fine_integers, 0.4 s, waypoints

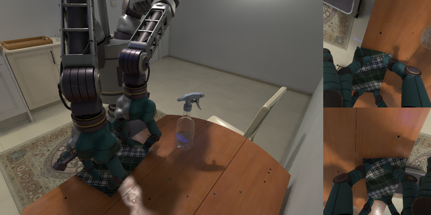R 711 -550 819, -1 0 -100, -98 -21 1, 43, tips 0 -36 232, 37 164 206, 0 35 234, -37 164 207. L 668 -356 818, 0 -1 -100, 91 41 -1, 40, tips 0 35 231, 37 -159 212, 0 -33 234, -37 -160 211. Camera 1115 -720 1354, -56 64 -53, 74 67 2
71144,-55029,81916,24403,-19695,-69,4264,0,-3615,23150,3685,16396,20626,0,3479,23443,-3685,16386,20650,66774,-35559,81833,17063,26374,-103,3971,0,3533,23067,3685,-15887,21152,0,-3269,23367,-3685,-15976,21069

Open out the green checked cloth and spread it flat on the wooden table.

73238,-55200,81806,23615,-20549,-60,4403,0,-3801,23213,3685,16421,20599,0,3533,23511,-3685,16380,20701,70409,-35477,81618,17891,25777,-19,4436,0,3893,23247,3685,-16322,20738,0,-3510,23419,-3685,-16571,20519
